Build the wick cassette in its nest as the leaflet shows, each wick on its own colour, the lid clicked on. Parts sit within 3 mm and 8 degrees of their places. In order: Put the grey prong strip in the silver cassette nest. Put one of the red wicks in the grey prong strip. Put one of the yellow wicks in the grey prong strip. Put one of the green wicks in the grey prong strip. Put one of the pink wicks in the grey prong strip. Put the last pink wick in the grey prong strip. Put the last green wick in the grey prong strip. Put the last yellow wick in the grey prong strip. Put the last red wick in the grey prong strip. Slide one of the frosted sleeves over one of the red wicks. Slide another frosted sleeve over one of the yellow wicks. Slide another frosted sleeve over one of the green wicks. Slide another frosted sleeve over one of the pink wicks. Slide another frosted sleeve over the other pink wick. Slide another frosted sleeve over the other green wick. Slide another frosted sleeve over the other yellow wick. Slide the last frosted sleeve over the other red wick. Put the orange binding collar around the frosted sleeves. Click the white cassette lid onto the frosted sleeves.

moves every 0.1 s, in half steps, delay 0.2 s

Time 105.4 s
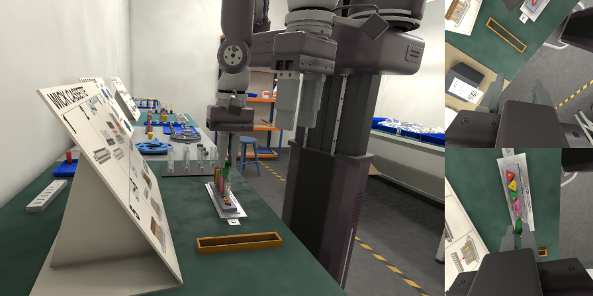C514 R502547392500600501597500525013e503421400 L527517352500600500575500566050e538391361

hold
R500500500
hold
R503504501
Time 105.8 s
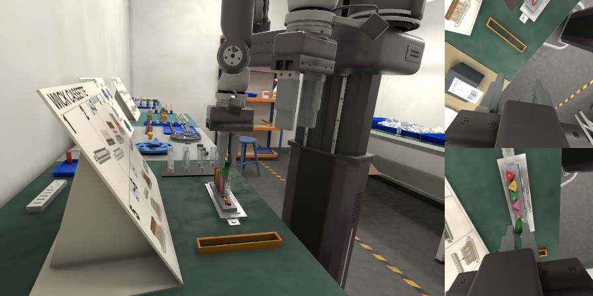C514 R501547392500600500597500525013e503421400 L527517352500600500575500566050e538391361

R503506501
R501506502
R501508502
R501514502
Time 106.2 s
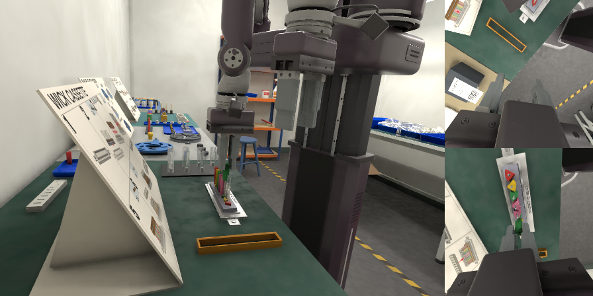C514 R502549392500600501597500525013e503422400 L527517352500600500575500566050e538391361

R501520502
R501522502
R500522500
R500520500
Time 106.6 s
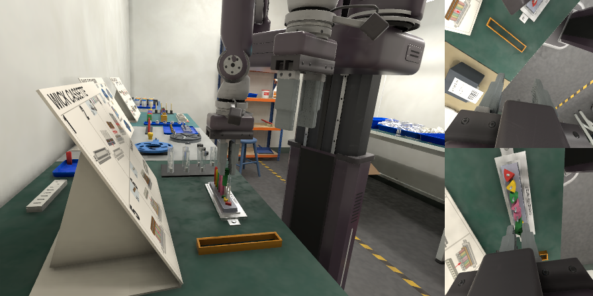C514 R502553392500600501597500525013e503426400 L527517352500600500575500566050e538391361

R501518502
R501514502
R501512502
hold
